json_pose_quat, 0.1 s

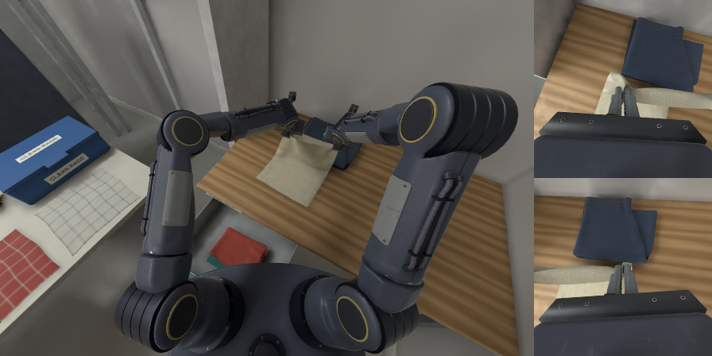R 613 -276 1023, 55 -20 -81, -35 -94 0, 4. L 679 -100 1023, 56 -20 -81, -35 -94 0, 4. Base. Head 0 55. Camera 46 -1 1592, 57 0 -82, 0 -100 0
{"right": {"position": [0.613, -0.276, 1.023], "rotation": [0.054, 0.935, -0.168, 0.306], "gripper": 0.004}, "left": {"position": [0.679, -0.100, 1.023], "rotation": [0.054, 0.935, -0.168, 0.307], "gripper": 0.004}, "base": [0.000, 0.000, 0.000], "head": [-0.001, 0.959]}

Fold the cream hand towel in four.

{"right": {"position": [0.613, -0.270, 1.019], "rotation": [0.053, 0.936, -0.178, 0.300], "gripper": 0.006}, "left": {"position": [0.680, -0.096, 1.021], "rotation": [0.052, 0.938, -0.173, 0.297], "gripper": 0.000}, "head": [0.001, 0.960]}
